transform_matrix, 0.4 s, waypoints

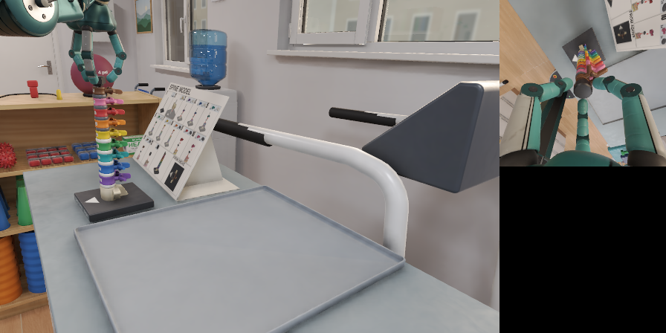R 443 391 1173, 0 0 -100, 55 -83 0, 38, tips 0 -27 152, 24 14 152, -24 14 153. Base. Camera 272 -439 1231, 55 77 -31, 82 -57 4
matrix: 0.834 0.552 -0.001 0.443 0.552 -0.834 -0.003 0.391 -0.002 0.002 -1.000 1.173; gripper: 0.038; thumb: 0.000 -0.027 0.152; index: 0.024 0.014 0.152; middle: -0.024 0.014 0.153
base: 0.000 0.000 0.000

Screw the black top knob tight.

matrix: 0.834 0.551 -0.001 0.443 0.551 -0.834 -0.003 0.391 -0.003 0.002 -1.000 1.173; gripper: 0.029; thumb: 0.000 -0.023 0.152; index: 0.020 0.012 0.152; middle: -0.019 0.011 0.152
base: 0.000 0.000 0.001
